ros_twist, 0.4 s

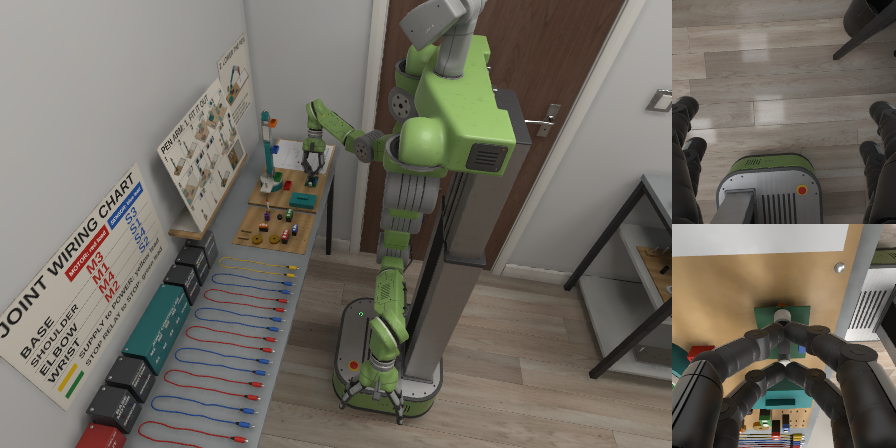R 425 -405 47, 0 36 -93, -100 1 0, 0, tips 18 -6 147, 18 7 148, -18 7 147, -18 -6 147. L 88 490 22, 3 34 -94, 100 -9 0, 126, tips 18 74 147, 18 -74 147, -18 -74 147, -18 74 147. Base. Camera 157 902 1082, 8 -70 -71, -99 -16 4

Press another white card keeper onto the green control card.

right_twist: {linear: {x: -0.002, y: -0.001, z: -0.014}, angular: {x: 0.00, y: 0.00, z: 0.00}}
right_gripper: {position: 0.000}
right_thumb: {thumb_x: 0.001, thumb_y: 0.014, thumb_z: -0.006}
right_index: {index_x: 0.000, index_y: -0.017, index_z: -0.010}
right_middle: {middle_x: 0.000, middle_y: -0.014, middle_z: -0.009}
right_ring: {ring_x: 0.000, ring_y: 0.017, ring_z: -0.009}
left_twist: {linear: {x: -0.002, y: 0.002, z: -0.001}, angular: {x: 0.00, y: 0.00, z: 0.00}}
left_gripper: {position: 0.126}
left_thumb: {thumb_x: 0.000, thumb_y: 0.000, thumb_z: 0.000}
left_index: {index_x: 0.000, index_y: 0.000, index_z: 0.000}
left_middle: {middle_x: 0.000, middle_y: 0.000, middle_z: 0.000}
left_ring: {ring_x: 0.000, ring_y: 0.000, ring_z: 0.000}
cmd_vel: {linear: {x: 0.000, y: 0.000}, angular: {z: 0.000}}
